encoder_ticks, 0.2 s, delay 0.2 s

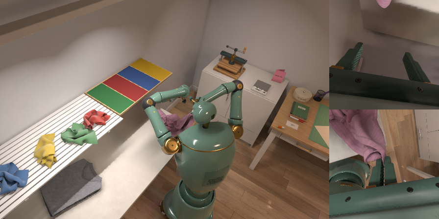R joints 156 16 -93 126 152 -107 103, 357 -58 1060, 38 -18 -91, 50 -79 36, 4. L joints 135 19 -95 104 132 -137 -15, 554 112 1080, 56 39 -73, -58 82 -1, 82. Torso joints 197. Base. Camera -692 666 2302, 65 -29 -70, -33 -94 8
3824,2234,987,3479,3776,828,3219,4,3589,2261,969,3228,3547,484,1877,82,197,0,0,2048

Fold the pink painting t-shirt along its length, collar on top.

3792,2269,962,3561,3711,863,3245,4,3554,2372,1004,3264,3556,504,1805,98,197,0,0,2048
